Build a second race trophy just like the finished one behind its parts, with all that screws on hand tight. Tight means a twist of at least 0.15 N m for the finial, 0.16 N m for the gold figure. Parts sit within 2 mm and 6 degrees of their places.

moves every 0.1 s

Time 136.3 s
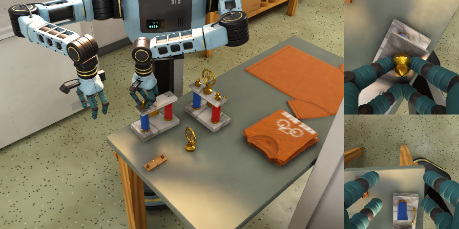C543 R433690461501600499439501579049t519467631i519533631m481532631r481468631e377639512 L472713495500600499412500547014t519515629i519485630m481496631r481505631e547641502

L504498499500526500500
L503498498500526500500
L503498498500526500500
L503498498500526501500
L503498498500526501500
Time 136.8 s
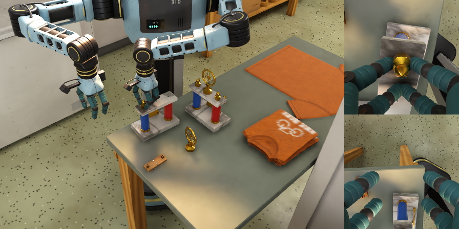C543 R433690461501600499439501579049t519467631i519533631m481532631r481468631e376639512 L473713494500600500435500576014t519515629i519485630m481496631r481505631e548641502

L502498497499526501500
L502498497499526500500
L502498497499526500500
L502498497500526500500
L501498497500526501500
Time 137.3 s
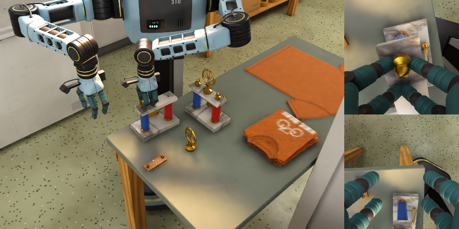C543 R433690462501600499439501579049t519467631i519533631m481532631r481468631e376639512 L474713493500600500466500594014t519515629i519485630m481496631r481505631e549642502

L501499497500526501500
L501499497500526501500
L501498497500526500500
L500498497500526500500
L500498497500526500500
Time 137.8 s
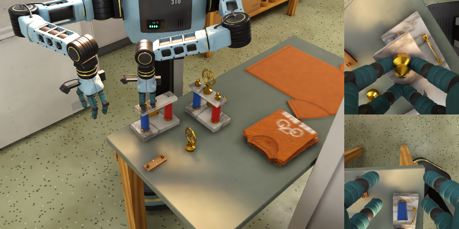C543 R433690461501600499439501579049t519467631i519533631m481532631r481468631e376639512 L475713491500600500502500600014t519516629i519485630m481496631r481505631e549642502

L500498497500526500500
L500498498500526501500
L500498498500526501500
L500498498500526501500
L499498498500526500500
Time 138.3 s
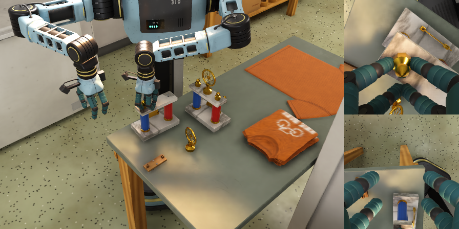C543 R433690461501600499439501579049t519467631i519533631m481532631r481468631e376639512 L475713490499600500538500592014t519516630i519485630m481496631r481505631e549643502

L499498498500526500500
L499498498500526500500t499480491i501534479
L499498499500525500500i501534479
L499498499500520500500i501534479
Li501534479
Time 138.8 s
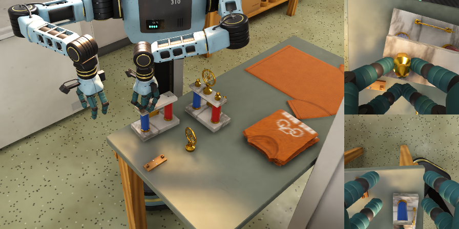C543 R433690461501600499439501579049t519467631i519533631m481532631r481468631e376639512 L474713488500600500567500574014t518516630i519485630m481496631r481505631e548643502

Li501534479
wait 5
L501497502
L502496502
hold
hold
hold
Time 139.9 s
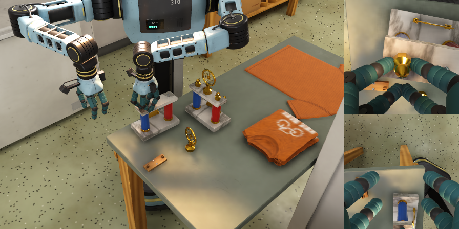C543 R433690461501600499439501579049t519467631i519533631m481532631r481468631e377639512 L474713488500600500571500571014t518516630i519485630m481496631r481505631e548643502

L500497501500506501500
L499497500500512501500
L499497499500517501500
L499497499500519500500
L499497500500519500500
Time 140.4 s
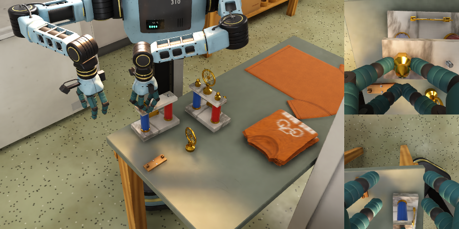C543 R433690461501600499439501579049t519467631i519533631m481532631r481468631e377639512 L474713487500600500582500557014t518516630i519485630m481496631r481505631e547643502

L499497500500518500500t500484493i500527485m500528481r500473482
L499497501501513500500t500494498i500510496m500510495r500490495
Lt500501500i500499500m500499500r500501500
Lt500503500i500497500m500497500r500503500
Lt500505500i500496500m500495500r500505500
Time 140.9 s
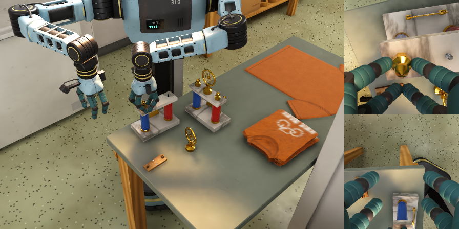C543 R433690461501600499439501579049t519467631i519533631m481532631r481468631e377639512 L473712487500600501589500545020t518519630i519482631m481493632r481508631e546643502

Lt500511501i500490500m500482500r500516500
L501500501t500509501i500490500m500483500
Lt500503501i500495501r500512500
Lt500498500i500500501m500494499
Li500502500
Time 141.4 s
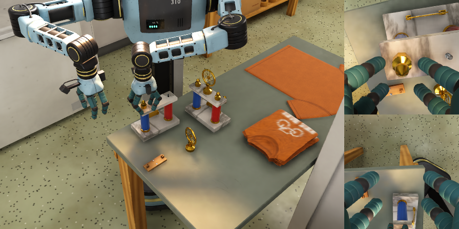C543 R433690461501600499439501579049t519467631i519533631m481532631r481468631e377639512 L473712487500600501589499545034t518525631i519475631m481476631r481524631e546643502

L501499502
L499498505499497500500
L497498509499494500500
L495498512500487500500
L495498512500479501500
L496498510500463501500
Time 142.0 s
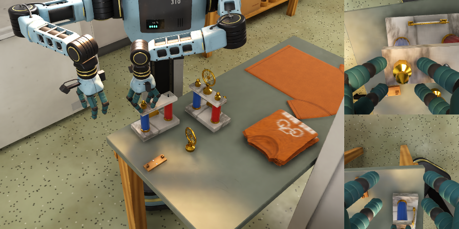C543 R433690461501600499439501579049t519467631i519533631m481532631r481468631e376639512 L472712490500600501583500556033t518525631i519476631m481476631r481524631e545643502

L499498506500448500500
L500499503500437500500
L501499501500431500500
L501499501500430500500
L501499501500429500500
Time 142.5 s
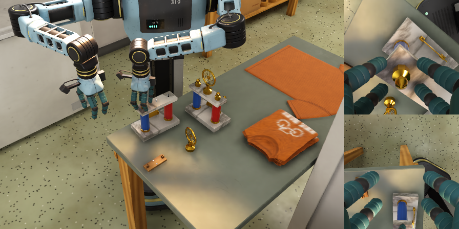C543 R433690461501600499439501579049t519467631i519533631m481532631r481468631e377639512 L471711492500600500516500599033t518525631i519476631m481476631r481524631e545642502

L501499502500429500500
L501500502499429500500e499495500
Re500500499 L501499502499429500500
L501499501499429500500
L501500501500429500500
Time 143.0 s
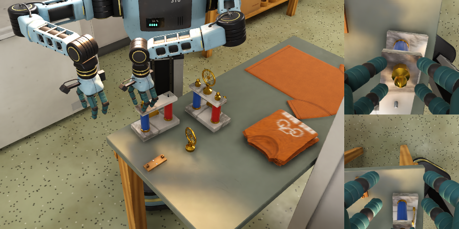C543 R433690462501600499439501579049t519467631i519533631m481532631r481468631e376638512 L470711491500600499426500568033t518525631i519476631m481476631r481524631e545641502

L501500501500429500500
L501500502500429500500
L501499502500429500500e498495501
Re501501500 L501499502500429500500
L500499501500429500500
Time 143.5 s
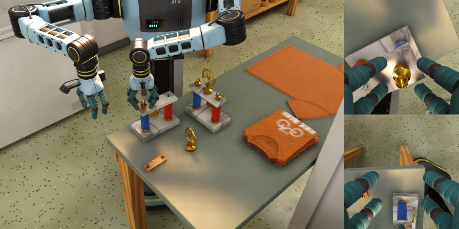C543 R433691462501600499439501579049t519467631i519533631m481532631r481468631e376640512 L470712491500600500403500476033t518525631i519476631m481476631r481524631e545640502

L501499501500429500500
L501500501500429500500
L501500501500430500500
L501499501500429500500
L501499501500429500500
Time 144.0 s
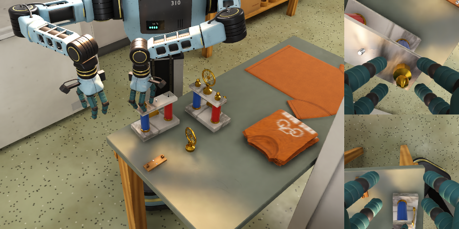C543 R433690461501600499439501579049t519467631i519533631m481532631r481468631e377639512 L470711490500600500466500406033t518525631i519476631m481476631r481524631e544638503

L501499502500429500500
L501499502500429500500
L501499501500429500500
L501499501500429500500
L501500500500432500500
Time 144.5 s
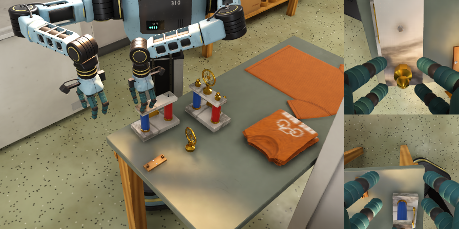C543 R433690461501600499439501579049t519467631i519533631m481532631r481468631e377639512 L471711490500600500560500420033t518525631i519476631m481476631r481524631e544635503

L500500496500444500500
L498500492500458500500m500501500r500498500
L497501489500473500500t500495499i500507499m500507499r500492498
L496501489500483500500t501500500i500501500m500501500r500499500
L498501492500491500500t500494499i500509498m500509498r500491498
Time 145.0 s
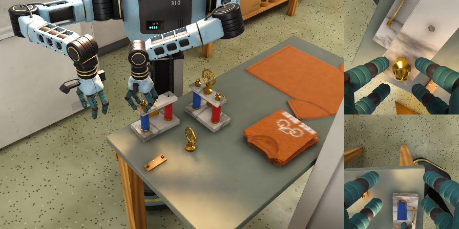C543 R433690461501600499439501579049t519467631i519533631m481532631r481468631e377639512 L470712487501600501594500467027t518522631i519479630m481479631r481520630e541635503

Lt500501501i500498501m500498501r500503501
hold
Li500496501r500505501
Lt500501500m500498500
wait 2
L500500501
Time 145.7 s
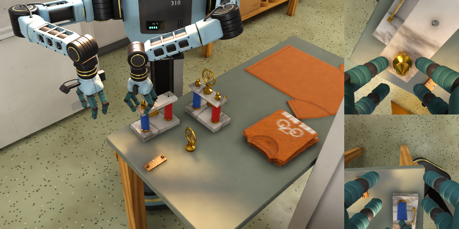C543 R433690461501600499439501579049t519467631i519533631m481532631r481468631e377639512 L470712486501600501595500470029t518523631i519477631m481477631r481523631e541635503

L500501501
hold
hold
hold
L501500501500498501500t500499500i500501500r500499500
L502500501500497501500t500496499i500506499m500505499r500494499
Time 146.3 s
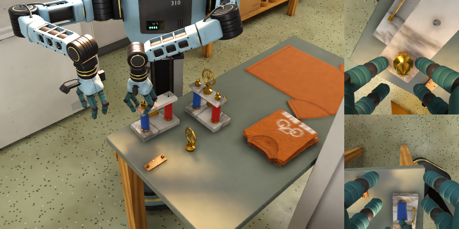C543 R433690461501600499439501579049t519467631i519533631m481532631r481468631e377639512 L470712486500600501596500471029t518523631i519477631m481477631r481522631e541636503

Lt500495500i500505500m500504500r500495500
L502500501t500495500i500505500m500504500r500495500
Lt500496500i500504500m500504500r500496500
Lt500501500i500504500m500504500r500495500
Lt500501500i500500501m500504500r500495500
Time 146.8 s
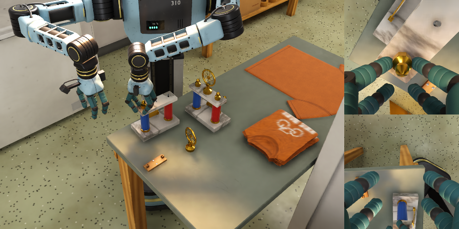C543 R433690461501600499439501579049t519467631i519533631m481532631r481468631e377639512 L470713486500600501596500473019t518519631i519483631m481484631r481515631e541636503

Lm500504500r500495500
Li500499500m500504500r500495500
Lm500504500r500495500
Lm500504500r500495500
Lm500504500r500495500
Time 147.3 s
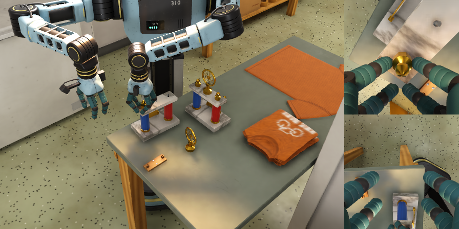C543 R433690461501600499439501579049t519467631i519533631m481532631r481468631e377639512 L470713486500600501596500473021t518519631i519482632m481489631r481509631e541636503

Lm500504501r500495500
Lm500504501r500497500
Lm500505500
Lt500496499i500506498m500505498r500495498
Lt500492497i500513495m500511494r500488494
Lt501500500i500503500m500503499r500498499
Lt500497499i500506498m500508497r500493497
Lt500492497i500513495m500514493r500486493
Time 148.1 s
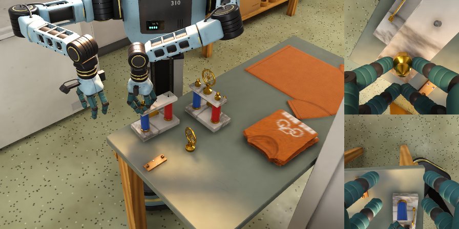C543 R433690461501600499439501579049t519467631i519533631m481532631r481468631e377639512 L470713486500600501596500473017t519518631i519484631m481493631r481505631e541636503

L500499501500504500500t500488496i500518493m500519490r500481490
L499499502500510500500i500517493m500519490
L498499502500517500500
L497499503500522500500
L497499503500525500500
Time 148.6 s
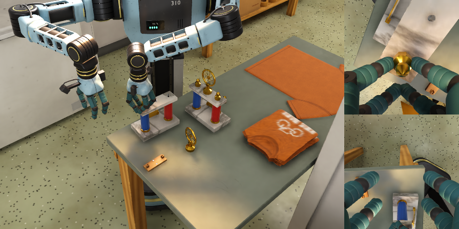C543 R433690461501600499439501579049t519467631i519533631m481532631r481468631e377639512 L469713486500600501590500456016t519517630i519485631m481494631r481505631e541636503

L497499503500526500500
L498499503500526500500
L498499504500526500500
L498499504500526500500
L498499504500527500500
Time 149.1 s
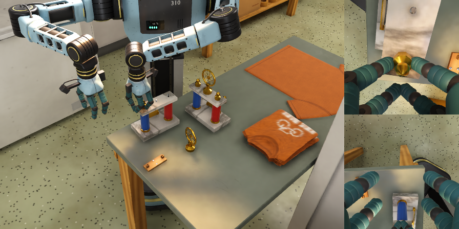C543 R433690461501600499439501579049t519467631i519533631m481532631r481468631e377639512 L468713487501600501568500427015t519517630i519485631m481494631r481505631e540637503

L499499504499526500500
L499499504499526500500
L499499505500526500500
L499499504500526500500
L500499504500526500500
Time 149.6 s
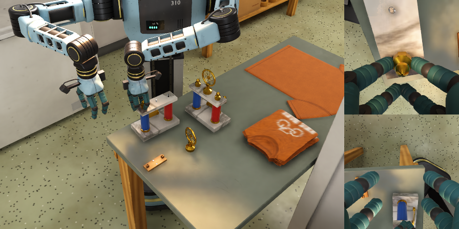C543 R433690461501600499439501579049t519467631i519533631m481532631r481468631e377639512 L466713488501600500537500407015t519516630i519485631m481494631r481505631e539638503

L500499504500526500500
L500499505500526500500
L500499505500527500500
L501499505500527500500i501518492
L501499505500526500500
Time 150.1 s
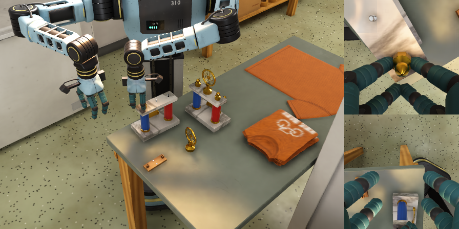C543 R433690461501600499439501579049t519467631i519533631m481532631r481468631e377639512 L466713490501600500501500400015t519516630i519484631m481494631r481505631e539639503

L501499505500526500500
L502499505500526500500
L502499505500526500500
L502499505499526500500i501518492
L502499505499526500500i501518492
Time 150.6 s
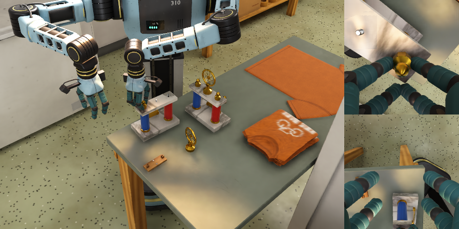C543 R433690461501600499439501579049t519467631i519533631m481532631r481468631e377639512 L466713491501600500465500406015t519516630i519484631m481494631r481505631e540639503

L502499505500526500500i501518492
L502499505500527500500i501518492
L503499504500527500500i501518492
L503499504500526500500i502518492
L504499504500526500500i502518492
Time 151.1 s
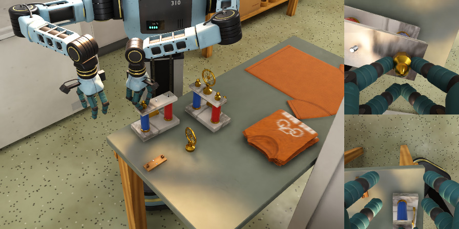C543 R433690462501600499439501579049t519467631i519533631m481532631r481468631e377639512 L466713493501600500434500425015t519516630i519484631m481494631r481505631e541640503

L504499504500526500500i502518492
L504499504500526500500i502518492
L504499503500526500500i502518492
L504500503500526500500i502518492
L504500503500526500500i502518492
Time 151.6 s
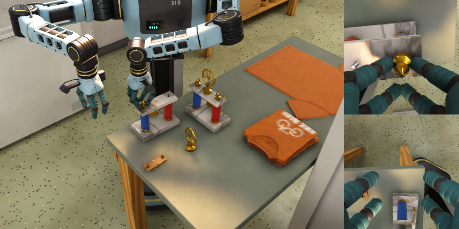C543 R433690462501600499439501579049t519467631i519533631m481532631r481468631e377639512 L468713494501600500411500453015t519516630i519484631m481494631r481505631e542640503

L504500502500526500500i502518492
L504500502500527500500i502518492
L505499502500527500500i502518492
L505499502500526501500i502518492
L505499502500526501500i502518492
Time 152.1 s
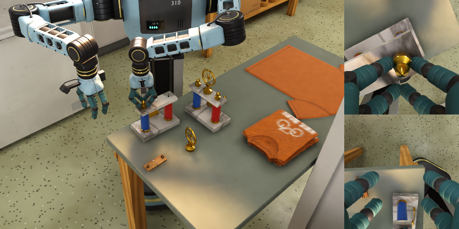C543 R433690461501600499439501579049t519467631i519533631m481532631r481468631e377639512 L469713495500600500401500488015t519516630i519484631m481494631r481505631e544641502

L505499501500526500500i502518492
L505500501500526500500i502518492
L505500501500526500500i502518492
L505500500500526500500i502518492
L505500500500526500500i502518492
